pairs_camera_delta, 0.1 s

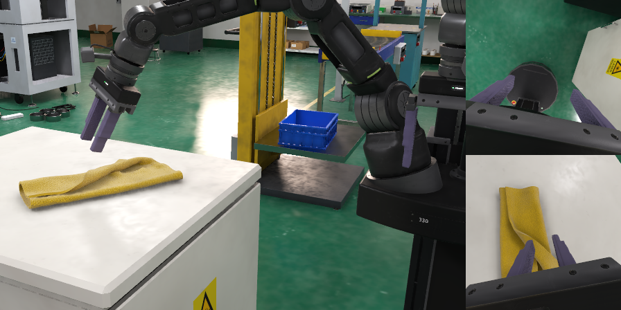R -292 -31 1107, -45 84 30, -60 -53 59, 36. L 345 15 859, -1 95 32, -91 -15 39, 110. Camera 1347, 2 -95 -32

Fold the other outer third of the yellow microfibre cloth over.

R: position x=+6 y=-15 z=+48 rotation rx=-2.0 ry=+4.2 rz=-6.8 | L: position x=+0 y=+0 z=+0
